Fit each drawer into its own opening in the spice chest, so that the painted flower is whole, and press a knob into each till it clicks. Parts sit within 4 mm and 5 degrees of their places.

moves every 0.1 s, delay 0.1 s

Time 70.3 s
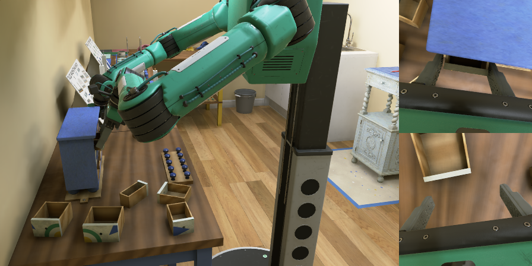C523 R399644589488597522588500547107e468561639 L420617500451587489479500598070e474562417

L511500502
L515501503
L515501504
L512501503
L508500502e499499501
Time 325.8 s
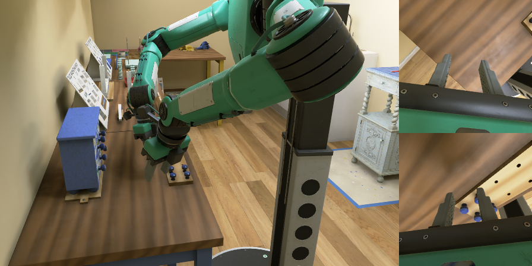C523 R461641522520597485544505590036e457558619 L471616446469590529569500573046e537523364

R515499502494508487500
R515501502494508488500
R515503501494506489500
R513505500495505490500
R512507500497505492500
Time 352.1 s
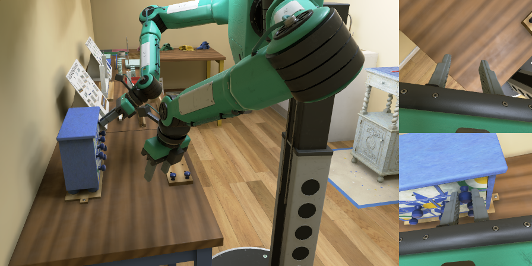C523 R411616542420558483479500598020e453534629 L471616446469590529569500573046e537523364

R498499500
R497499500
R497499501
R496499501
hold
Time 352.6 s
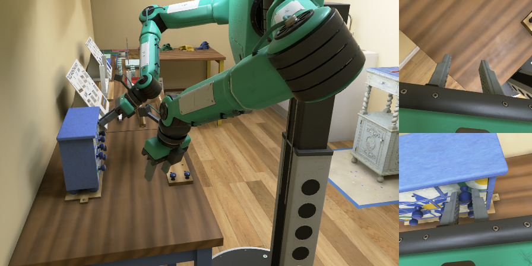C523 R411616541420558483479500598020e453534629 L472616446469590529569500573046e537523364

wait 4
R498499501
R499499501
R500499501
R502499501
R503499502
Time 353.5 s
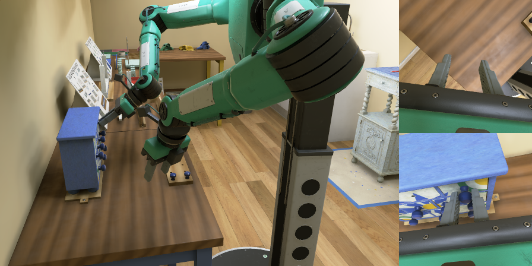C523 R411617541420558483479500598020e453534629 L471616446469590529569500573046e537523364

R504499502
hold
hold
hold
hold
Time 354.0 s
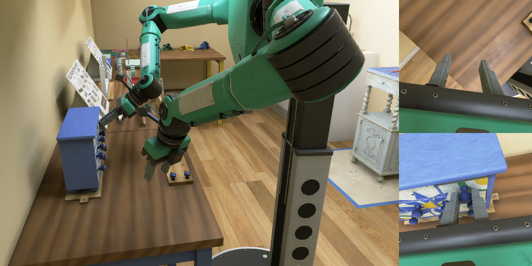C523 R412617542420558483479500598020e453535630 L471616446469590529569500573046e537523364

R500500501
R499500501
R499499500
R499499500
R498499501
R499499501
hold
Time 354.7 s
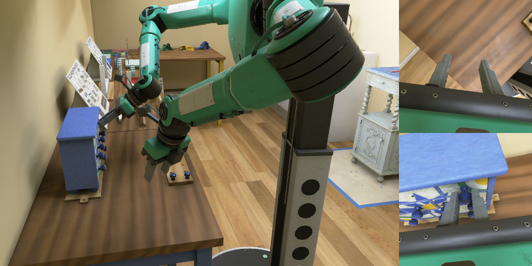C523 R411617541420558483479500598020e453535629 L471616446469590529569500573046e537523364

hold
R499499501500500500516
hold
hold
hold
hold
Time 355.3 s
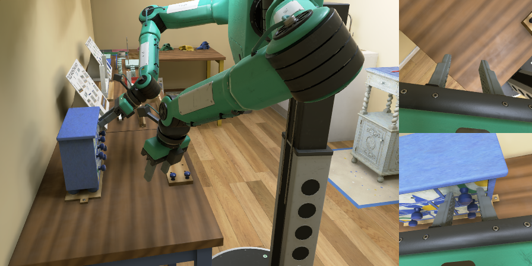C523 R410616541420558483479500598036e453534629 L471616446469590529569500573046e537523364

hold
hold
R503499501
R505499502
R508498503
R511498504
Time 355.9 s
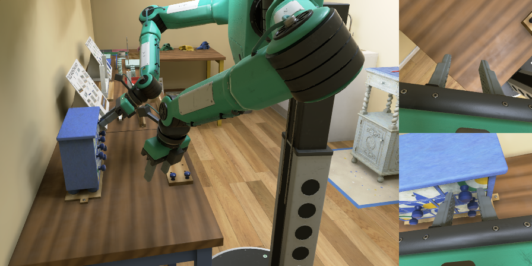C523 R412616542420558483479500598036e453534629 L471616446469590529569500573046e537523364

R514499503500501498500
R516501502500502496500
R517503501500503494500e498499496
R519505499500504492500
R520507496500505489500
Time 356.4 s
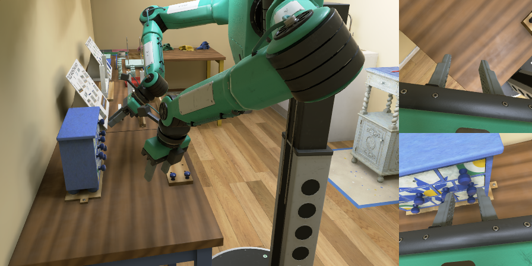C523 R419617542424563486483502598036e453535630 L471616446469590529569500573046e537523364

R521509494500506487500
R520511493500507486500
R519512492500508485500
R519512492500508485500
R520512492500508485500
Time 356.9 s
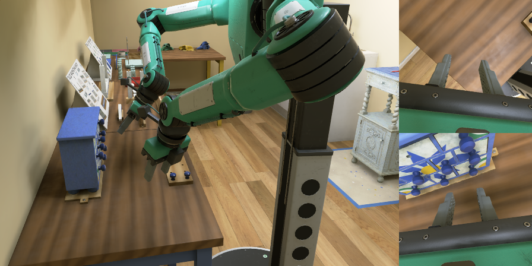C523 R430623538441581494496505600036e451537624 L471616446469590529569500573046e537523364

R520511493500508485500
R520510492500507485500
R520511492500507485500
R520511491500507485500
R520510491499508485500
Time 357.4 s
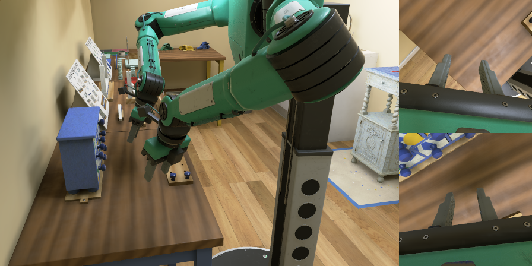C523 R439629534463593500510504599036e450541618 L471616446469590529569500573046e537523364

R520509490498508485500
R520509490498507485500
R520508491497507486500e501509495
R520507491495508486500e503510499
R520507490494508486500
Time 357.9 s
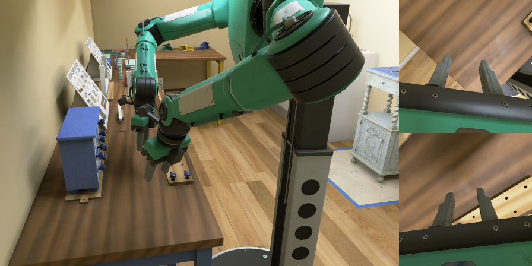C523 R450635528490600500525502597036e450546614 L471616446469590529569500573046e537523364

R520506490494508486500
R521505490494508486500
R519504490494508487500
R518504489493508487500
R519504489493508487500
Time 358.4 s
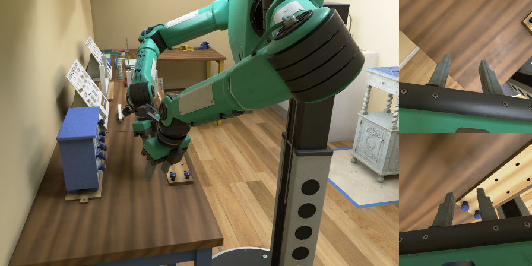C523 R461638521518598488542504591036e453554616 L471616446469590529569500573046e537523364

R519503489494508487500
R519503490494508487500
R518504490494508487500
R517505491494507489500
R515507491495505491500
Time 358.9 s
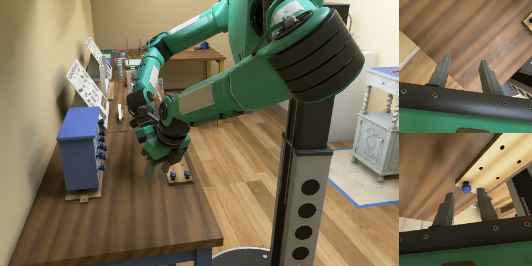C523 R470641514538588472556502583036e458563618 L471616446469590529569500573046e537523364

R513509492496504493500
R512509493497503494500
R509508496498502496500
R507508498
R504506499e500502497
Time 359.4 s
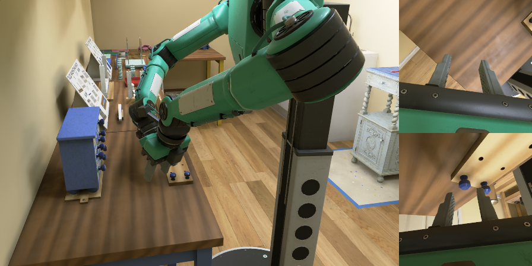C523 R476645510545582465561500579036e463570617 L471616446469590529569500573046e537523364

R503504500500501500500e499500497
R501502501
hold
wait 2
R502500500
R502502499
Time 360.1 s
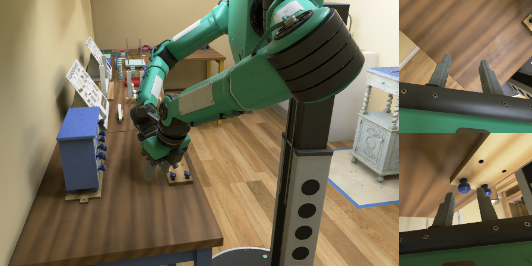C523 R477647510545582465562500579036e463571617 L471616446469590529569500573046e537523364

R504506498
R505508498
R505508498
R503507498
R502505500
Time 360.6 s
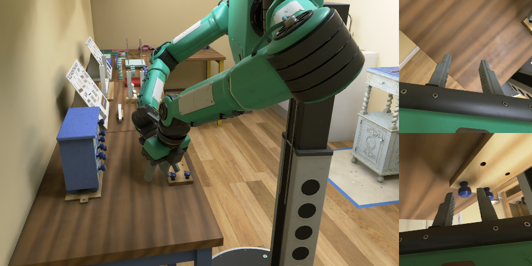C523 R478651509545582465562500579036e464573615 L471616446469590529569500573046e537523364

R502503501
hold
hold
hold
R501500501500499500474
hold
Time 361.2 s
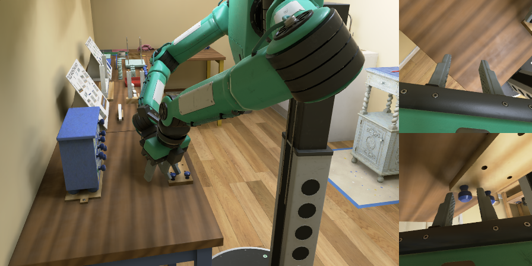C523 R479653508545582465562500579036e464574614 L471616446469590529569500573046e537523364

hold
hold
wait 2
R501498500
R500496500
R500493501
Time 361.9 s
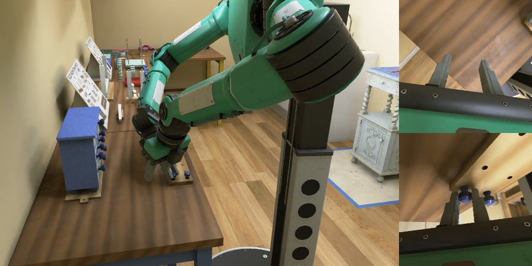C523 R479652508545582465561500579020e464574614 L471616446469590529569500573046e537523364

R500491502
R499489502500499502500
R497487502501498504500
R494487503502497506500
R492488504503496507500
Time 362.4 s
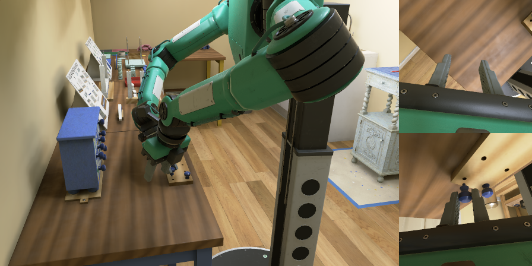C523 R477647509543584467560501580020e462571615 L471616446469590529569500573046e537523364

R489489505505494509500
R487490506506493511500
R485491507506493513500
R484493508506492514500e487480490
R484494508506492513500e488480488
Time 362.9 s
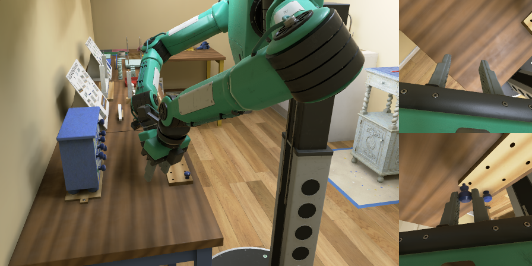C523 R470642512528594480549504587020e456563612 L471616446469590529569500573046e537523364

R483494507506492513500
R482494507506492514500
R483494508507492514500
R483493507507492514500
R483493507506492514500
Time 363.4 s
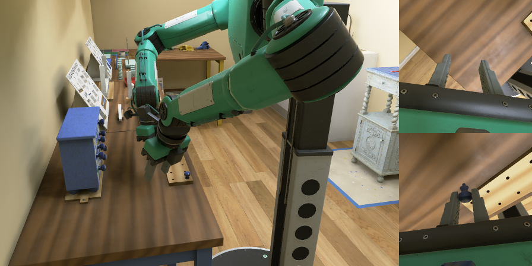C523 R460639515505600494534503594020e451554606 L471616446469590529569500573046e537523364

R483492506505492515500
R484491505504492515500
R483489505503492515500
R483488506502493515500
R484487505501493515500
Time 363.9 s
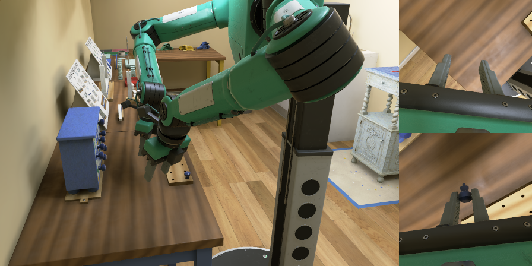C523 R450634518478598501519503598020e448546602 L471616446469590529569500573046e537523364

R484487505501493515500
R484486505501493515500
R483486505500492516500
R484486504500492516500
R484486504500493516500
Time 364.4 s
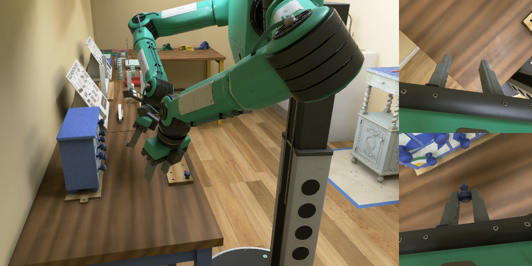C523 R441628520451587498504505600020e446540602 L471616446469590529569500573046e537523364

R485485504500493515500
R485485503500493515500e498490500
R485486504500493515500e498490500
R485486504500493515500
R485488503500494512500
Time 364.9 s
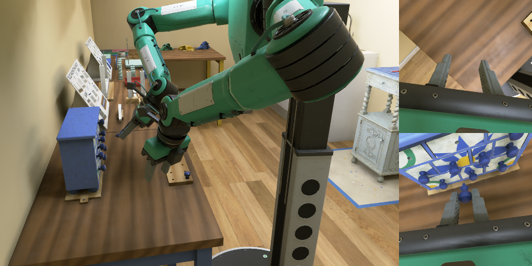C523 R433621521431572491490503599020e445535603 L471616446469590529569500573046e537523364

R485490502500495510500
R486492501500496508500
R487494500500497506500
R488496500
R490499500500500502500
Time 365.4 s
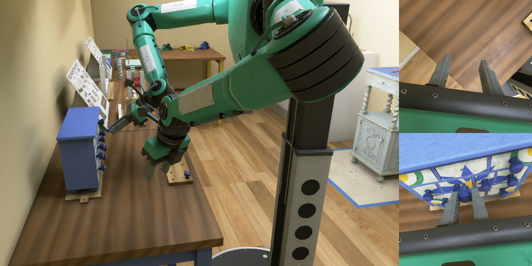C523 R424616522421559484481500598020e445532604 L471616446469590529569500573046e537523364

R493500499
R495501499
R497500500
R499500500
R500499501
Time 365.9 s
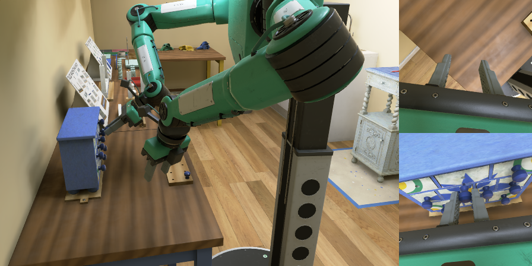C523 R420616521420558485481500598020e445532604 L471616446469590529569500573046e537523364

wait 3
R500499501
hold
R499499501500499500500
R499499501
R499499501500499500500
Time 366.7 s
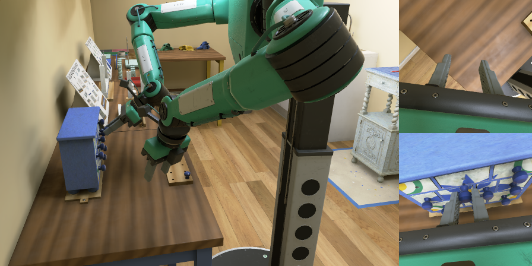C523 R420616521420558484481500598020e445532604 L471616446469590529569500573046e537523364

R499500500
R498500500499499500500
R498499500
R498499501
R498499501
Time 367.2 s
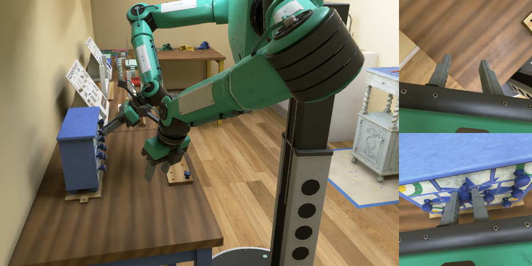C523 R418617521420558483479501598020e445532605 L471616446469590529569500573046e537523364

R498499501
R498499501
R498499500
R498499500
R498499500
